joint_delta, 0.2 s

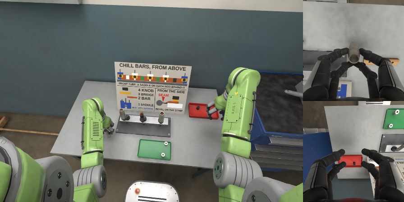R joints 13 -24 93 42 124 142 21, 474 -287 1024, 0 0 -100, -1 100 0, 40, tips 18 -28 147, 18 28 147, -18 28 146, -18 -28 146. L joints 17 -24 54 65 140 118 33, 419 302 846, -1 0 -100, -1 100 0, 21, tips 18 19 146, 18 -18 146, -18 -4 146, -18 5 146. Torso joints 799. Base. Head 5 55. Camera 105 6 1634, 57 5 -82, 9 -100 0

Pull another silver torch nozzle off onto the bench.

R500499500500500500500500t500500500i500500500m500500500r500500500 L500506475499518468517485t500480492i498527487m500528482r500471481 B500500500 E500500
